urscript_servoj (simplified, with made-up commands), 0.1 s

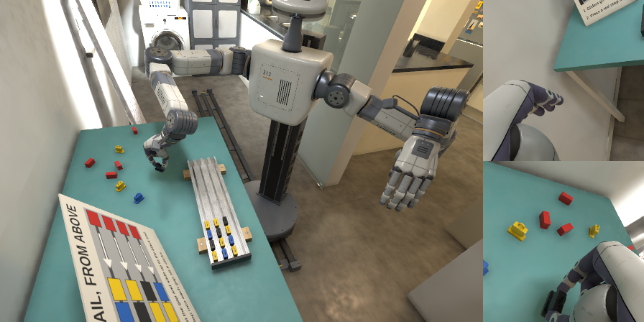R joints 96 28 -104 90 -109 108 -41, 586 -201 84, 2 0 -100, 18 -98 0, 12, tips 15 27 124, 15 63 125, 7 45 63, -10 43 56, -22 41 51. L joints -9 75 48 119 81 -95 18, 406 464 240, 0 0 -100, -100 0 0, 96, tips 15 12 123, 21 -106 124, 4 -106 125, -13 -107 122, -28 -104 102. Torso joints 655. Base. Camera 973 347 663, -66 -37 -66, -54 84 7
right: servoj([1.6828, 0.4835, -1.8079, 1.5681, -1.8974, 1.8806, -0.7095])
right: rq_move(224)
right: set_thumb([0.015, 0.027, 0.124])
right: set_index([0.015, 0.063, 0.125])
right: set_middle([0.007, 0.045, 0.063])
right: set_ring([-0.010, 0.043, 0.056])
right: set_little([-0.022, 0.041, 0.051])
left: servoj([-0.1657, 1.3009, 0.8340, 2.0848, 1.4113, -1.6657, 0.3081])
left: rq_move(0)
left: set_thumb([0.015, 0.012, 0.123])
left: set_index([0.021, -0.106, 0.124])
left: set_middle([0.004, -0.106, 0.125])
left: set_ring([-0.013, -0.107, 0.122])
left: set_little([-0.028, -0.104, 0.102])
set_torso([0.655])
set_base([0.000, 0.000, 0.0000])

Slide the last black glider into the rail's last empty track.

right: servoj([1.7774, 0.4449, -1.9331, 1.6802, -1.5993, 1.9048, -0.3077])
right: rq_move(255)
right: set_thumb([0.017, 0.042, 0.120])
right: set_index([0.018, 0.048, 0.120])
right: set_ring([-0.010, 0.044, 0.056])
right: set_little([-0.022, 0.042, 0.051])
left: servoj([-0.1665, 1.2974, 0.8329, 2.0872, 1.4077, -1.6646, 0.3076])
set_torso([0.656])
set_base([0.000, 0.000, 0.0001])
